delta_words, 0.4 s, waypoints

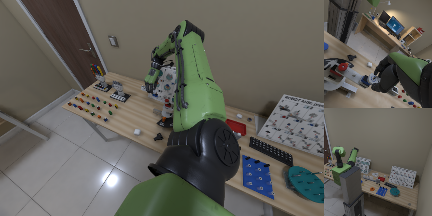R -62 467 541, -8 100 0, -49 -4 -87, 24, tips 15 22 125, 24 61 126, 6 61 124, -10 42 57. Base. Head -58 50. Camera 700, 0 77 64, 100 0 0

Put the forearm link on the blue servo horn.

R down 6 near 1 tipaway 0 close 15t502512498i499494498m500499500r500499501 B500500500
